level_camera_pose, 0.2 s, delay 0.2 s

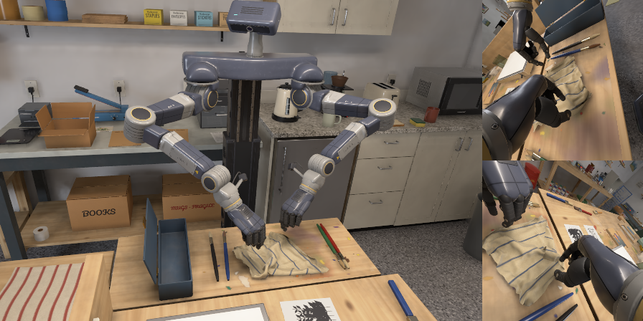R 70 689 832, 9 100 1, 83 -7 -55, 10, tips 15 29 124, 15 65 126, 6 43 74, -10 40 66, -21 39 60. L 200 710 957, 0 100 0, 75 0 66, 12, tips 15 -28 124, 15 -66 125, 7 -43 75, -10 -40 66, -22 -39 60. Base. Camera 777, 2 44 90, 100 -5 0
R518672458509600501583493445010t500500500i500500500m500500500r500500500l500500500 L550677489500600500575500566012t500500500i500500500m500500500r500500500l500500500 B500500500

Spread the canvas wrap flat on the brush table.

Rt500499500 L542684495500600499557501582013r500499500l500500499
